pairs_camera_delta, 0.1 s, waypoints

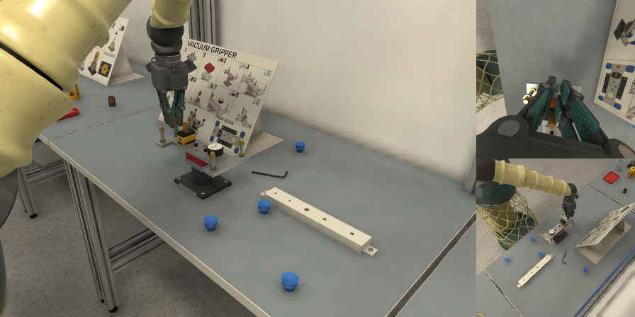R -172 -108 1070, 0 88 48, 87 -25 44, 11. Camera 576, -1 -87 -48

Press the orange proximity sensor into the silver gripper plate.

position x=+0 y=+0 z=+0 rotation rx=-0.1 ry=+0.3 rz=-0.1 grip=-11
